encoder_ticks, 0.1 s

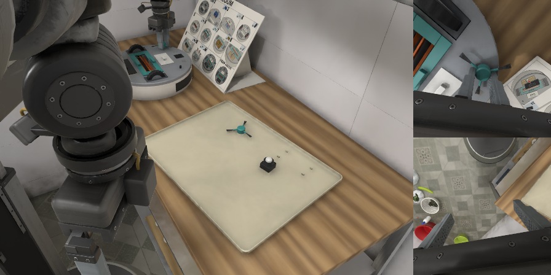R joints 107 25 -97 143 -77 9 -152, 349 -167 335, 0 0 -100, 0 100 0, 110. L joints 49 86 -136 46 -3 41 66, 108 863 93, 0 0 -100, 42 91 0, 25. Torso joints 877. Base. Camera 478 -370 668, -12 76 -64, 99 16 0
3271,2332,940,3679,1169,2155,324,110,2602,3025,496,2570,2012,2519,2799,25,877,0,0,2048

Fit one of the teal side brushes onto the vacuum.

3270,2332,940,3679,1169,2155,323,110,2572,3016,503,2560,2043,2522,2825,0,877,0,0,2048
